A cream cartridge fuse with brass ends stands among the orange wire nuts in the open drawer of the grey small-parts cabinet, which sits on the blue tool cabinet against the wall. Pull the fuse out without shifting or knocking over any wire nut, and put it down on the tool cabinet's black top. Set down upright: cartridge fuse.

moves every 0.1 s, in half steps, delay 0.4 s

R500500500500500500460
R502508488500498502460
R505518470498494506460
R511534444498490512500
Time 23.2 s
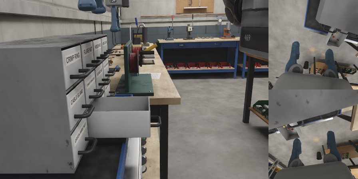C515 R487506445500600500504500600072e552436443 L486496349500600500504500600072e551434335

R516548422498486516462
R520560405498482520500
R521566393497480522500
R523570389497480522500
R523570385497478522500
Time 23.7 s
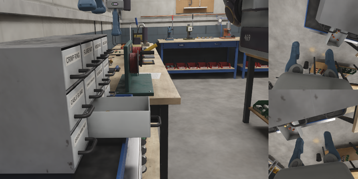C515 R488510440496600499500501600052e552435442 L486496349500600500504500600072e551434335

R523572385497478522500
R521574385495478524500e483518454
R513580390495478524500e463530469
R500586398495478524500e445544475
R484588414497480522500e432556482
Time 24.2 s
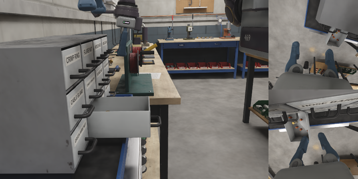C515 R492523419482598497487501599027e554435434 L486496349500600500504500600072e551434335

R470584435496484518500e430564486
R467570459e438560494
R469552477498494508500e452548501
R478532489e468534505
R484520496e480520504
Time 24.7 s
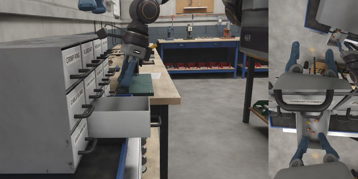C515 R493540399468594491472500596027e546441427 L486496349500600500504500600072e551434335

hold
hold
hold
hold
R492514498
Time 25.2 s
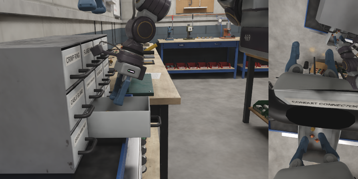C515 R488549395464593489469500595027e537450426 L486496349500600500504500600072e551434335

R484526496
R478540495
R478544495e472542499
R482540496e474540505
R488532496e478534509
R492520498
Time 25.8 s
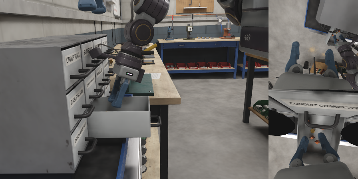C515 R487551394464593489469500595027e536452426 L486497349500600500504500600072e551434335

hold
hold
R500500500500500500473
R500500500
hold
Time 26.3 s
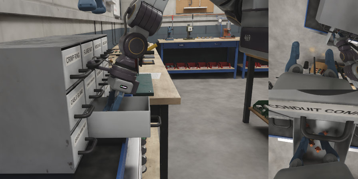C515 R483558393464593489469500595027e531460426 L486496349500600500504500600072e551434335

hold
hold
hold
hold
hold
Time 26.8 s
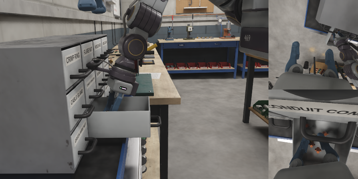C515 R483559393464593489469500595020e530460426 L486496349500600500504500600072e551434335

hold
hold
R508482500
R518460500
R532432501
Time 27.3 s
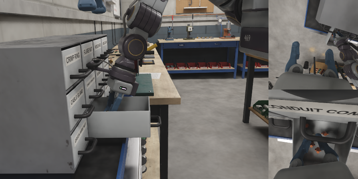C515 R483559393464593489469500595012e530460426 L486496349500600500504500600072e551434335

R542414505
R547410523
R545418547
R538440581
R529462609
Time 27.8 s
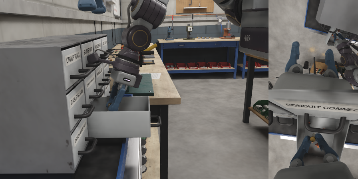C515 R486552394464593489469500595012e533456427 L486496349500600500504500600072e551434334

R521482630
R517494640
R512506644
R507520642
R497546630
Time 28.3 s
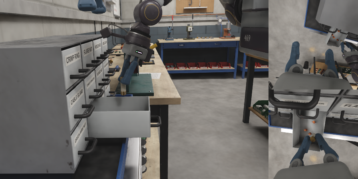C515 R494538407464592488469500595012e543442438 L486496349500600500504500600072e551434334

R487572610
R474598581
R465614553
R463616529
R464606513
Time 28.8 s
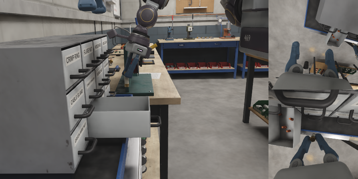C515 R494542434464593488469500595012e547442458 L486496349500600500504500600072e551434334

R472582507
R480560502
R488536500
hold
hold
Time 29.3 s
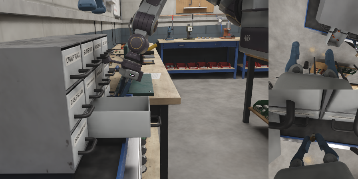C515 R487563443465593488469500595012e535457463 L486496349500600500504500600072e551434335

hold
hold
R500500500
hold
hold
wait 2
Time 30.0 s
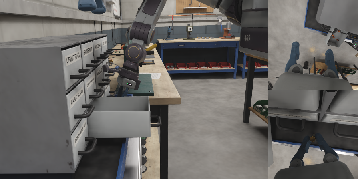C515 R486569443464593488469500595012e531463462 L486497349500600500504500600072e551434335

hold
hold
hold
R500500500500500500518
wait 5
R502496500500500500506
R508482502
R516462504500500500538
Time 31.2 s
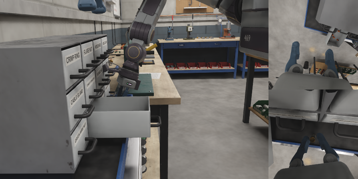C515 R486569443464593489469500595024e531463462 L486496349500600500504500600072e551434335

R532436507
R546418509
R564410508
R576416506
R574430504
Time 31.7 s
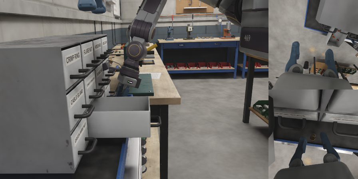C515 R487566444464593489469500595040e532461462 L486496349500600500504500600072e551434335

R562448500
R540468501
hold
hold
hold
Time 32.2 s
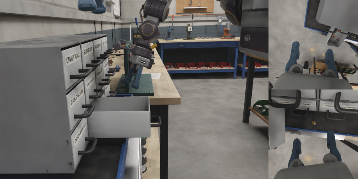C515 R498550445464592489469499595072e546446466 L486497349500600500504500600072e551434334

hold
hold
hold
hold
hold
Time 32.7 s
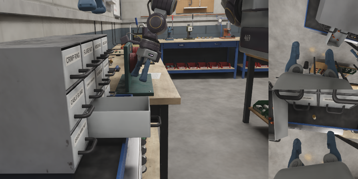C515 R503546446464593489469500595072e551443467 L486496349500600500504500600072e551434334

hold
hold
hold
hold
hold
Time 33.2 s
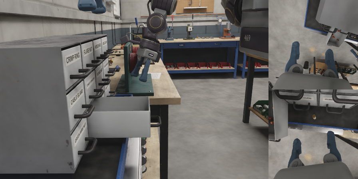C515 R504546446464593489469500595072e551443467 L486496349500600500504500600072e551434335

hold
hold
hold
hold
hold
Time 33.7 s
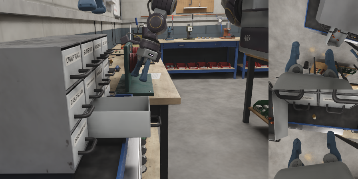C515 R503546446464593489469500595072e551443467 L486496349500600500504500600072e551434335

done
